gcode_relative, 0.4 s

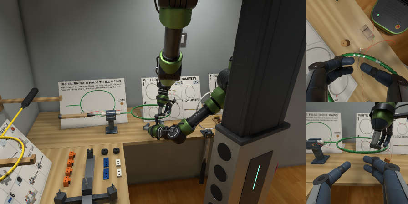R 417 99 910, 92 -30 -24, -28 -95 10, 29, tips 0 -24 145, 12 22 146, -12 22 146. L 505 -41 894, 4 -25 -97, -44 86 -24, 12, tips 0 15 129, 12 -14 130, -12 -14 131. Base. Camera -555 660 1561, 79 -45 -42, -49 -87 3

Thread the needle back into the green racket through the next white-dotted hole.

T1 G91 G1 X0.0 Y0.0 Z0.0 A0.0 B0.0 C0.0 S28.7
T2 G91 G1 X0.0 Y0.0 Z0.0 A0.0 B0.0 C0.0 S1.2
T2 M100 (thumb) 0.0 -4.4 0.2
T2 M100 (index) 0.0 5.3 0.2
T2 M100 (middle) 0.0 4.8 0.2
